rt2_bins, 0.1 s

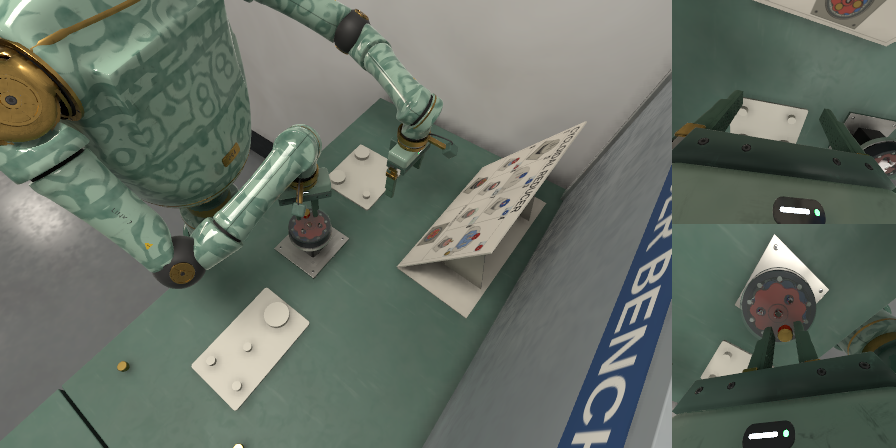R 323 -6 114, 0 0 -100, -80 -60 0, 28. L 494 186 112, 0 0 -100, -27 -96 0, 108. Base. Camera 582 -405 806, -22 49 -84, 91 41 -1

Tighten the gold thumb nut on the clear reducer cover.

0 128 128 128 128 128 173 191 128 128 128 128 128 128 5 128 128 128
